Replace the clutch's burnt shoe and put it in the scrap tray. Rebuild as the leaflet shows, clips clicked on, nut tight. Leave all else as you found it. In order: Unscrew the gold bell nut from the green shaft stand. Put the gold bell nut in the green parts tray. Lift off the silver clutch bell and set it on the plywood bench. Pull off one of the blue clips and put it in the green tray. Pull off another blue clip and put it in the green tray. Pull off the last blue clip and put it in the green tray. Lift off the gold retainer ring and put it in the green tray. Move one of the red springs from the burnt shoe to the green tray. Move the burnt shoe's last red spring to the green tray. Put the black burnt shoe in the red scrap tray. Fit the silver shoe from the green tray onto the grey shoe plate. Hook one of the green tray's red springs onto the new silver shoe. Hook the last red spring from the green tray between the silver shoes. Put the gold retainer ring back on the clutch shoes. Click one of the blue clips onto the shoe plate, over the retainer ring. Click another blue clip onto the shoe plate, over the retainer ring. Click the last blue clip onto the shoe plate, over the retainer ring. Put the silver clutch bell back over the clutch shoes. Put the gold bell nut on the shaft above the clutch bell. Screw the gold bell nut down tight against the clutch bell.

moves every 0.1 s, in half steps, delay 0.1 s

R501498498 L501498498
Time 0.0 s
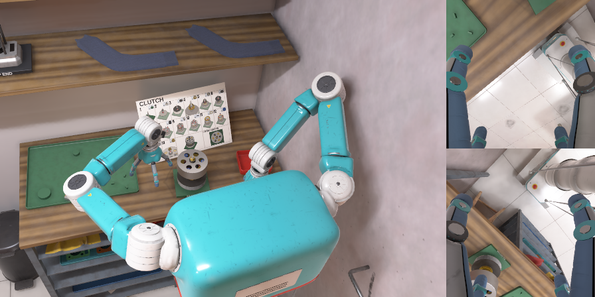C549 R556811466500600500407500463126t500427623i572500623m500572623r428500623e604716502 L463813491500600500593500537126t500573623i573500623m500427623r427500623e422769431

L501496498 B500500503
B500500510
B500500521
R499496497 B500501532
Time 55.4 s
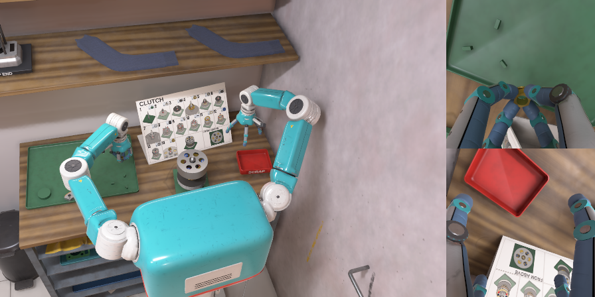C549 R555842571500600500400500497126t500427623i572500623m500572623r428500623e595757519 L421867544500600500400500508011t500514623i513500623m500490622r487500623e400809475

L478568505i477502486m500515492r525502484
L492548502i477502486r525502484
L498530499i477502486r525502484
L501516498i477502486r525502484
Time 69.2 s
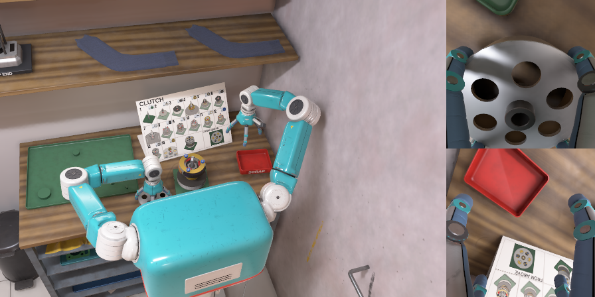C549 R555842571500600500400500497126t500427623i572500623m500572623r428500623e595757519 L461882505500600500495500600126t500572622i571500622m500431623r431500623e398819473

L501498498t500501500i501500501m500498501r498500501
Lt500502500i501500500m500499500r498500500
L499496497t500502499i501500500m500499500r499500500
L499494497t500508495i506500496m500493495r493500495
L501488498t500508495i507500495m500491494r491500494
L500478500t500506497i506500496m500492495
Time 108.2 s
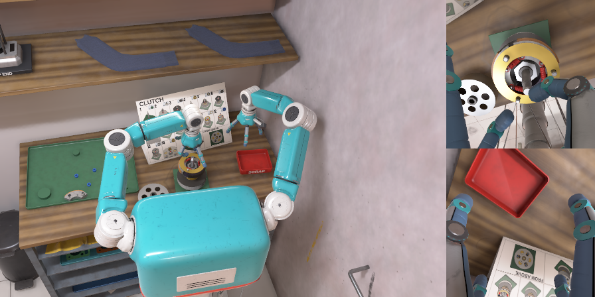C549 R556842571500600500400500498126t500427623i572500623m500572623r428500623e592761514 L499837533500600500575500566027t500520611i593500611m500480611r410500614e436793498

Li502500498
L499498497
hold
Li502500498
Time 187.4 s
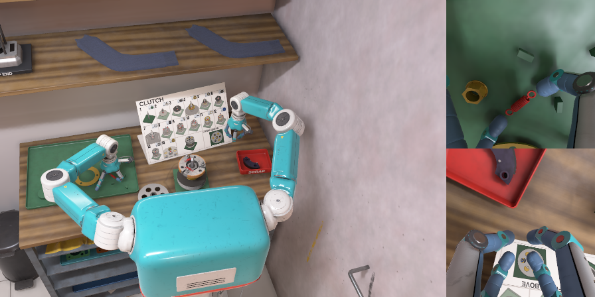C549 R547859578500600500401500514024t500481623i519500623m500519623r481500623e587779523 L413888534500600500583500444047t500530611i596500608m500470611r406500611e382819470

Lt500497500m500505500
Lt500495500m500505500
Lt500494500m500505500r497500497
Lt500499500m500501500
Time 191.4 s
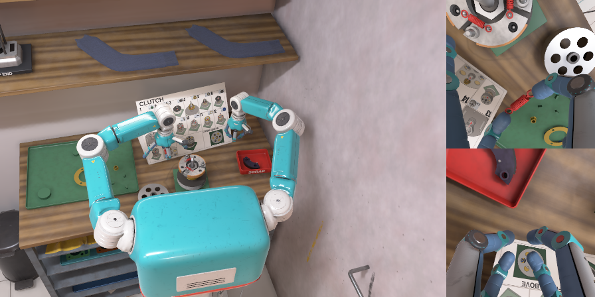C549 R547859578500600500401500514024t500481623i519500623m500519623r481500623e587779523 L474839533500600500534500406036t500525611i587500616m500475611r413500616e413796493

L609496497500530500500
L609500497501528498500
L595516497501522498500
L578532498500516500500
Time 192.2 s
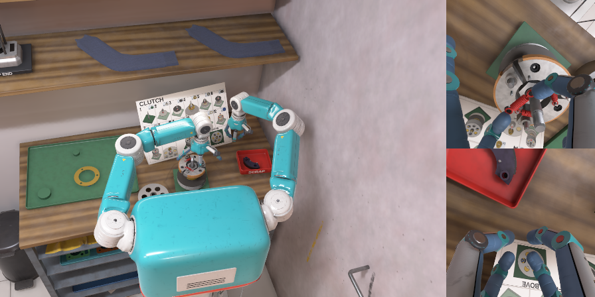C549 R547859578500600500401500514024t500481623i519500623m500519623r481500623e587779523 L507848533500600499509499400036t500525611i587500616m500475611r413500616e444799498

hold
hold
hold
hold
L499514497
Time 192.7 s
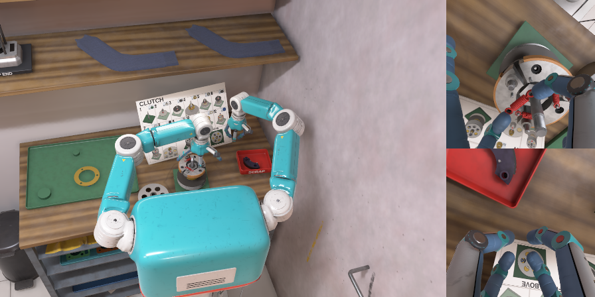C549 R547859578500600500401500513024t500481623i519500623m500519623r481500623e587779523 L507848533500600500509500400036t500525611i587500616m500475611r413500616e444799498

L498530496500498500500
L498526496
L498514499
L501508498
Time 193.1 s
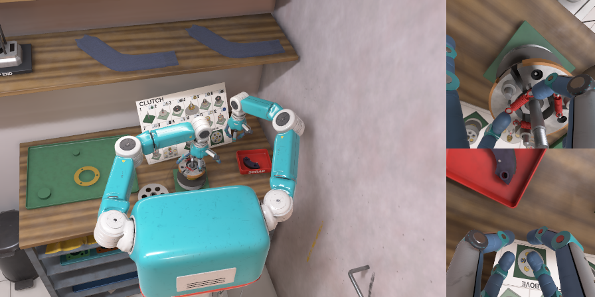C549 R547859578500600500401500514024t500481623i519500623m500519623r481500623e587779523 L507853533500600500509500400036t500525611i587500616m500475611r413500616e443802498

L501506498
L501506498
L501506498
hold
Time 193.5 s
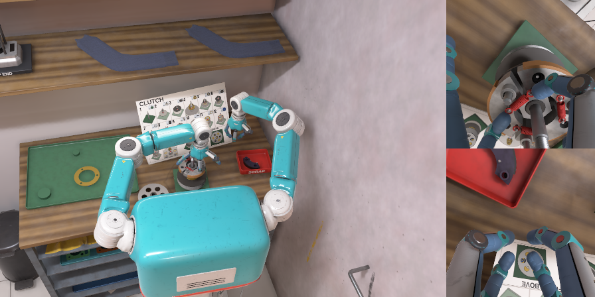C549 R547859578500600500401500514024t500481623i519500623m500519623r481500623e587779523 L507855533500600500509500400036t500525611i587500616m500475611r413500616e443803498

hold
L499498497t500498499m500503499
Lt500499500m500501500
Lt500501500m500499500
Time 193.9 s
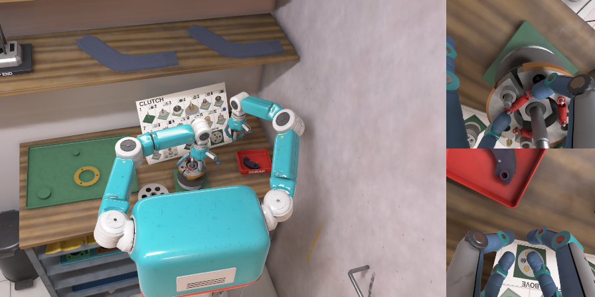C549 R547859578500600500401500514024t500481623i519500623m500519623r481500623e587779523 L507855533500600500509500400036t500525611i587500616m500475611r413500616e443803498

Lt500503500m500498500
Lt500504500m500496500
Lt500505500m500495500
Li504500497m500495500r495500497
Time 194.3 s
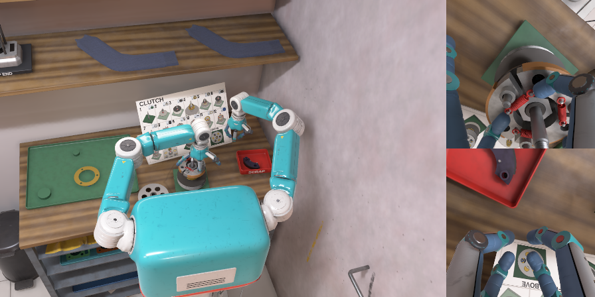C549 R547859578500600500401500514024t500481623i519500623m500519623r481500623e587779523 L507856533500600500509500400040t500527611i587500616m500474612r413500616e443803498

Li507500495m500497500r493500495
Li508500494r493500494
hold
Li503500497r497500497
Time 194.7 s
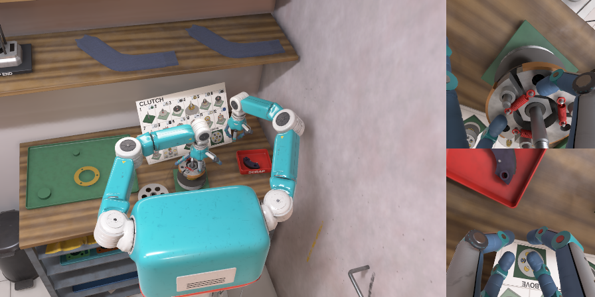C549 R547859578500600500401500513024t500481623i519500623m500519623r481500623e587779523 L507856533500600500509500400048t500530611i593500612m500469612r408500612e443803498

Lr494500495
hold
L500492500i501500499r497500497
L501486498r498500498
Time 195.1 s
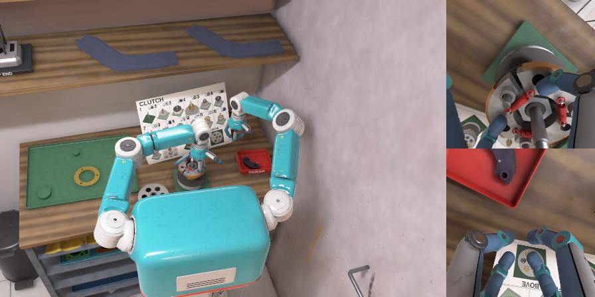C549 R547859578500600500401500514024t500481623i519500623m500519623r481500623e587779523 L507856533500600500509500400048t500531611i595500609m500469612r405500609e443803498

L501480498
L499476497r497500497
L498470499
L500468500
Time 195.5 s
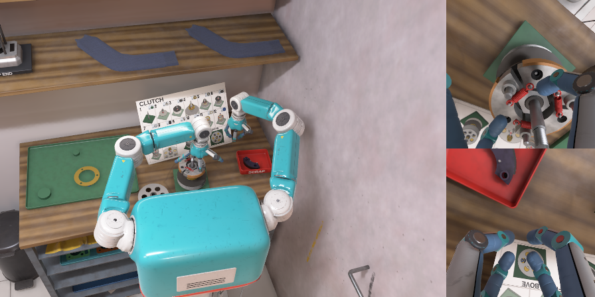C549 R547859578500600500401500514024t500481623i519500623m500519623r481500623e587779523 L506852533500600500509500400048t500531611i596500609m500469612r406500610e443802498

L501478498r498500498
hold
hold
hold
L494472498r498500498
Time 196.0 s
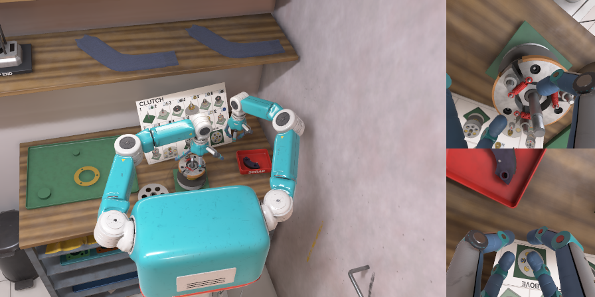C549 R547859578500600500401500514024t500481623i519500623m500519623r481500623e587779523 L507848533500600500509500400048t500531611i596500609m500469612r406500611e443799498

L484448499
L455444500500496500500
L424454496498490499500r498500498
L400472497498486499500
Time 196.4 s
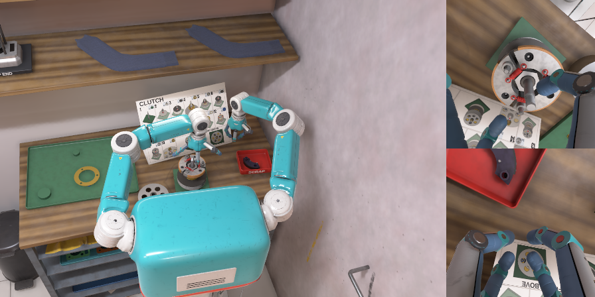C549 R547859578500600500401500513024t500481623i519500623m500519623r481500623e587779523 L502840533500600500510500401048t500531611i596500609m500469612r407500612e439795498

L388488497500486500500
L385498497499484502500r498500498
L388502497499484502500
L388512497500484500500r496500496
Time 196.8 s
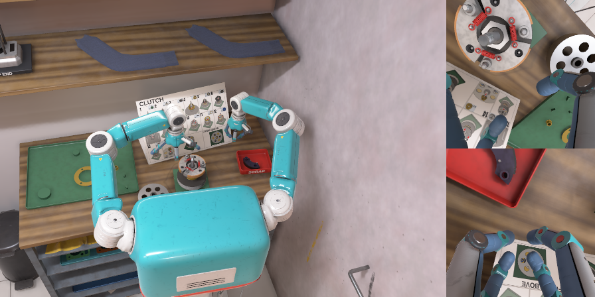C549 R547859578500600500401500513024t500481623i519500623m500519623r481500623e587779523 L478837533500600500521500402048t500531611i596500609m500469612r408500612e418794495

L390522498500484500500
L391532499500484500500
L394538498500484500500
L395540497499482502500
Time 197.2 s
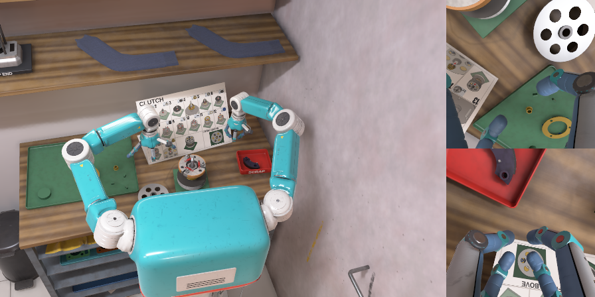C549 R547859578500600500401500513024t500481623i519500623m500519623r481500623e587779523 L454842532500600500533500406048t500531611i596500609m500469612r408500612e399798486

L395538497499482502500
L394538498500484500500
L394540498500484500500
L392540497500484500500
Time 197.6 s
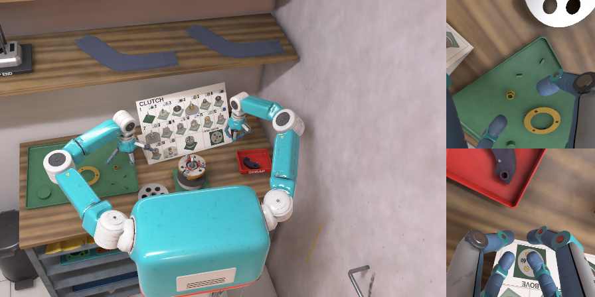C549 R547859578500600500401500513024t500481623i519500623m500519623r481500623e587779523 L431851532500600500545500411048t500531611i596500609m500469612r408500612e386802476

L395538497502484501500
L394538498502484501500
L395540497500484500500
L400538497500484500500
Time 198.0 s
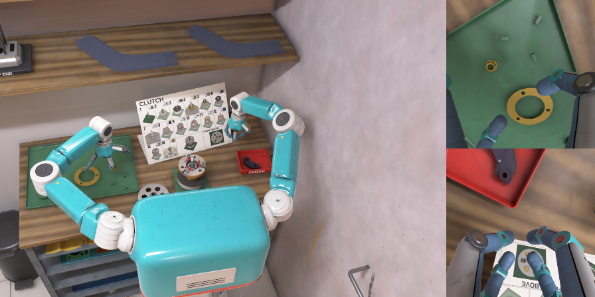C549 R547859578500600500401500513024t500481623i519500623m500519623r481500623e587779523 L408860532500600500556500417048t500531611i596500609m500469612r408500612e377805466

L408534498500486500500
L430526498501490503500
L451516499501492503500
L475508498
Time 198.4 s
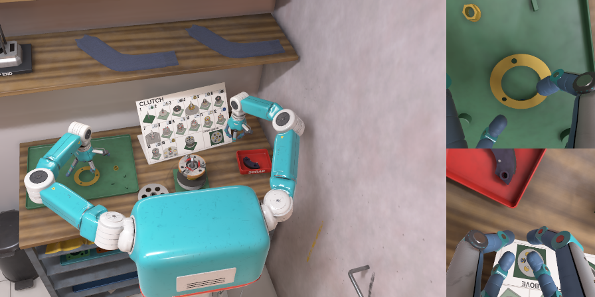C549 R547859578500600500401500514024t500481623i519500623m500519623r481500623e587779523 L388868532500600500564500423048t500531611i596500609m500469612r408500612e374808461

hold
hold
L501496498
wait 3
L501494498
hold
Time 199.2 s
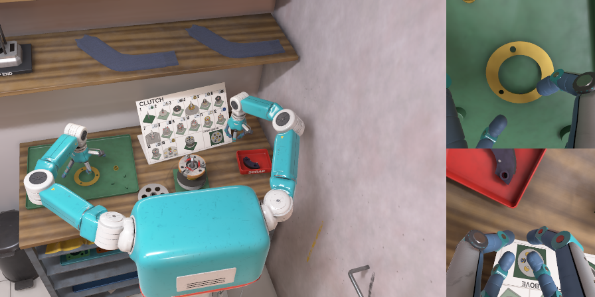C549 R547859578500600500401500514024t500481623i519500623m500519623r481500623e587779523 L385870532499600500565500424048t500531611i596500609m500469612r408500612e374809461

hold
L501498498
hold
Lt500502501i499500500m500498501r497500497
Lt500510508i494500505m500490508r502500502
Lt500522513i486500511m500474513r511500507
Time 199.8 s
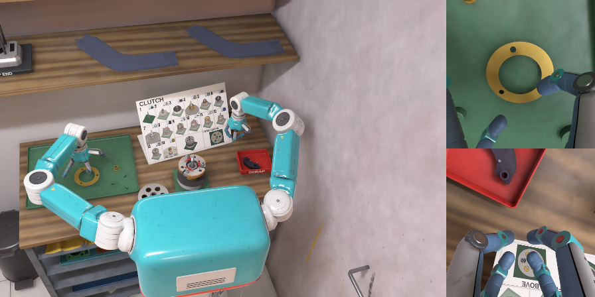C549 R547859578500600500401500514024t500481623i519500623m500519623r481500623e587779523 L385870532499600500565500424050t500532612i595500609m500468612r408500612e374809461

Lt500535511i480500513m500468511r517500510
Lt500528505i481500511m500472505r516500509
Lt500521499m500480499r510500505
hold
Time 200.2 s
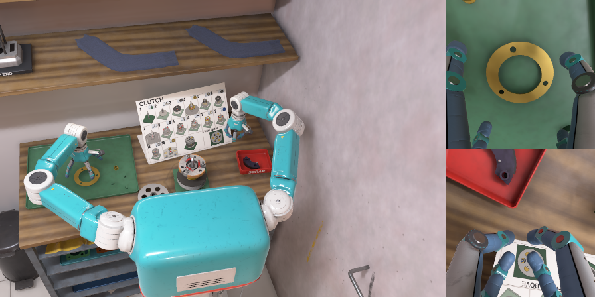C549 R547859578500600500401500513024t500481623i519500623m500519623r481500623e587779523 L385870532500600500565500424118t500566625i576500622m500434625r424500622e374809461

Lm500495499
hold
L500506500t500494500i495500500m500505500r506500500
L502524501t500494500
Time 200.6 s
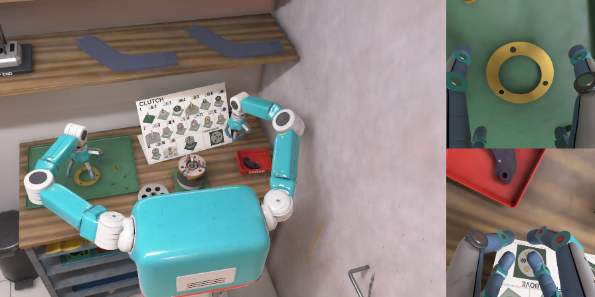C549 R547859578500600500401500514024t500481623i519500623m500519623r481500623e587779523 L385870532500600500565500424126t500573623i573500623m500427623r427500623e374809461

L503540499i496500500
L501546498t500497500i497500500m500503500r503500500
L499544497t500498501i495500501m500505501r505500501
L501536498t500499500i498500500m500502500r502500500
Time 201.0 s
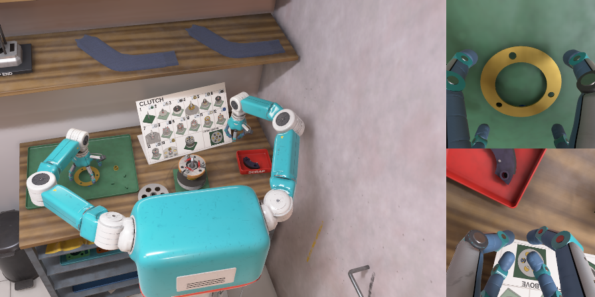C549 R547859578500600500401500514024t500481623i519500623m500519623r481500623e587779523 L385879532500600500565500424119t500566623i567500624m500433624r433500624e375812462

L501526498t500499501i496500501m500504501r504500501
L501518498t500500499i501500499m500499499r499500499
L499510497t500498501i496500501m500504501r504500501
Lt500501499i502500499m500498499r498500499
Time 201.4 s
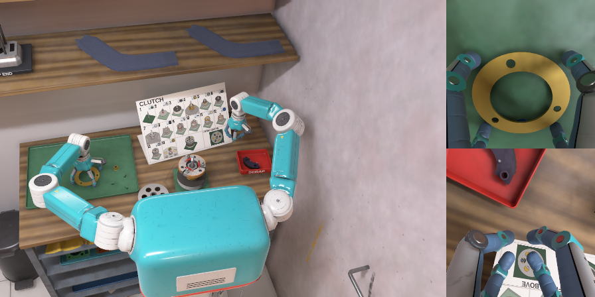C549 R547859578500600500401500514024t500481623i519500623m500519623r481500623e587779523 L385885532500600500565500424115t500565624i564500624m500436624r436500624e375816462

Lt500500499
Lt500501499
hold
Lt500494500i496500500m500504500r504500500
hold
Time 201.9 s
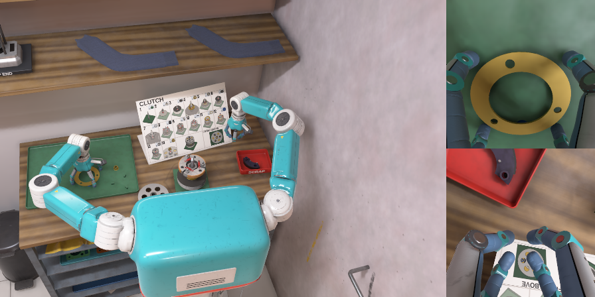C549 R547859578500600500401500514024t500481623i519500623m500519623r481500623e587779523 L385885532500600500565500424117t500565623i565500623m500435623r435500623e375816462

Li495500500m500505500r505500500
Li495500500m500505500r505500500
Li495500500m500505500r505500500
Lt500503500i495500500m500499500r505500500
Lt500501500i498500500m500502500r502500500
Lt500499501i496500501m500504501r504500501
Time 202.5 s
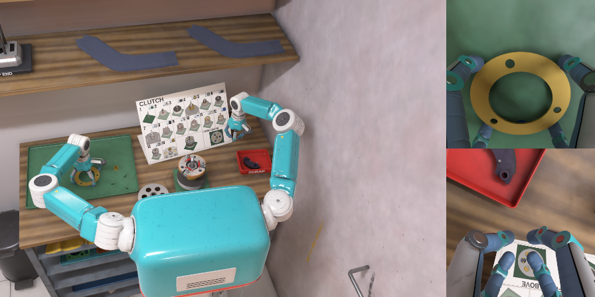C549 R547859578500600500401500514024t500481623i519500623m500519623r481500623e587779523 L385885532500600500565500424108t500561623i559500623m500440623r441500623e375816462

hold
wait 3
L501494498
L501490498
L500484500
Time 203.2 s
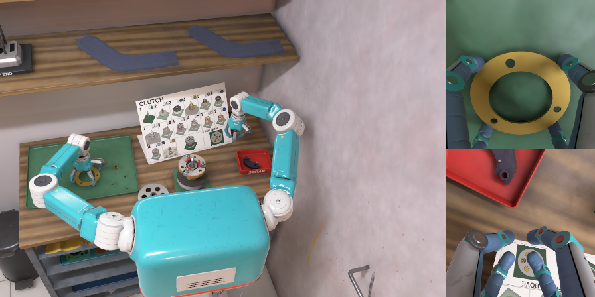C549 R547859578500600500401500514024t500481623i519500623m500519623r481500623e587779523 L385885532500600500565500424106t500560624i559500623m500441624r441500623e375816462

L500482500
L501476498501500498500
L504466498
L513448499
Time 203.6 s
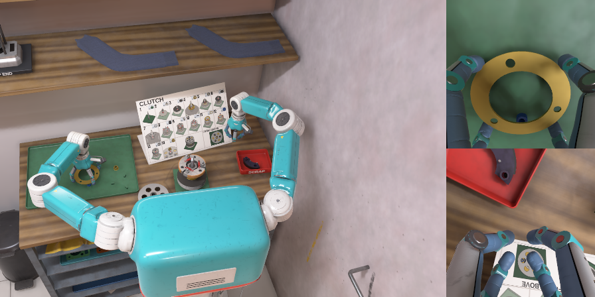C549 R547859578500600500401500513024t500481623i519500623m500519623r481500623e587779523 L385881532500600500565500424106t500560624i559500623m500441624r441500623e375814462

L529430500
L553426499
L578436498
L595444497500502500500
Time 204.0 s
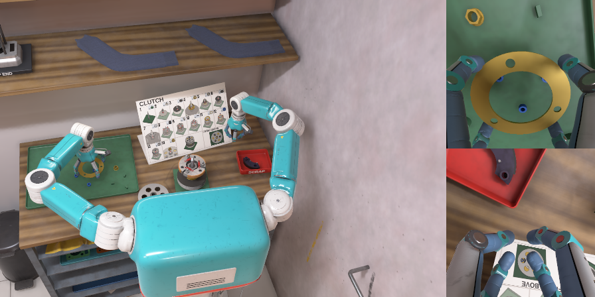C549 R547859578500600500401500514024t500481623i519500623m500519623r481500623e587779523 L394867532500600500565500424106t500560624i559500623m500441624r441500623e374809462

L604452498
L606454497498502499500
L605454496
L604454498500502500500
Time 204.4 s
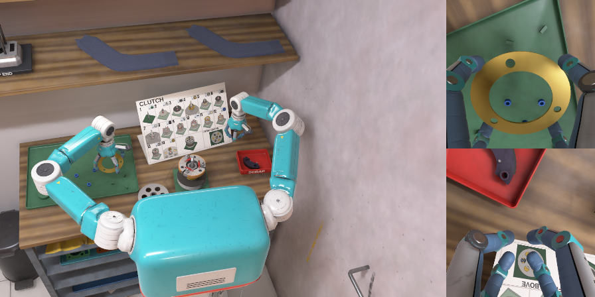C549 R547859578500600500401500514024t500481623i519500623m500519623r481500623e587779523 L416857532500600500564500423106t500560624i559500623m500441624r441500623e379805468

L605456499
L606456497500502500500
L605456496
L605454496500502500500
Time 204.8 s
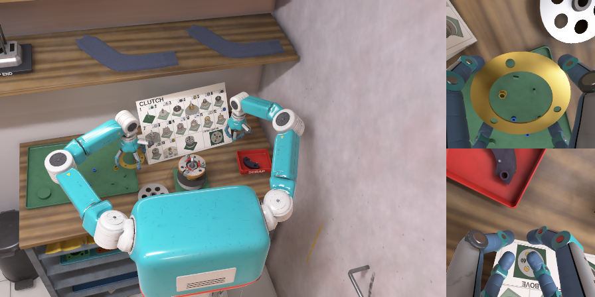C549 R547859578500600500401500514024t500481623i519500623m500519623r481500623e587779523 L439848532500600500563500422106t500560624i559500623m500441624r441500623e388802478

L604456498500502500500
L605458499
L606462497500502500500
L609472497
